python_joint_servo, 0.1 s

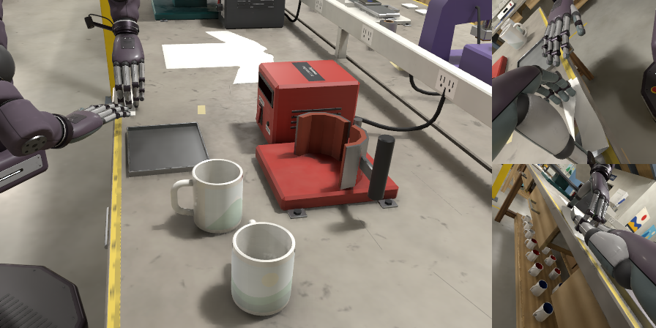R joints 15 58 62 127 -36 10 -41, 352 223 846, -8 43 -90, -24 87 44, 32, tips 61 118 83, 27 159 110, 4 170 116, -18 162 111, -41 136 96. L joints -11 -33 -46 132 -3 56 -83, 250 428 894, 1 -1 -100, -69 72 -1, 105, tips 15 19 139, 21 -102 141, 4 -101 140, -13 -103 136, -28 -105 121. Torso joints 423. Camera 1119 -381 1366, -45 74 -50, 84 54 3
right.servo_j([0.255, 1.013, 1.088, 2.214, -0.631, 0.167, -0.720])
right.gripper.move(0.032)
right.move_thumb(0.061, 0.118, 0.083)
right.move_index(0.027, 0.159, 0.110)
right.move_middle(0.004, 0.170, 0.116)
right.move_ring(-0.018, 0.162, 0.111)
right.move_little(-0.041, 0.136, 0.096)
left.servo_j([-0.189, -0.582, -0.797, 2.303, -0.058, 0.969, -1.445])
left.gripper.move(0.105)
left.move_thumb(0.015, 0.019, 0.139)
left.move_index(0.021, -0.102, 0.141)
left.move_middle(0.004, -0.101, 0.140)
left.move_ring(-0.013, -0.103, 0.136)
left.move_little(-0.028, -0.105, 0.121)
torso.move(0.423)

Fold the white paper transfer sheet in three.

right.servo_j([0.199, 1.027, 1.048, 2.193, -0.637, 0.131, -0.716])
right.move_middle(0.004, 0.171, 0.116)
right.move_ring(-0.018, 0.161, 0.111)
left.servo_j([-0.188, -0.575, -0.796, 2.306, -0.062, 0.965, -1.441])
left.move_index(0.021, -0.102, 0.140)
left.move_middle(0.003, -0.101, 0.141)
left.move_little(-0.028, -0.105, 0.120)
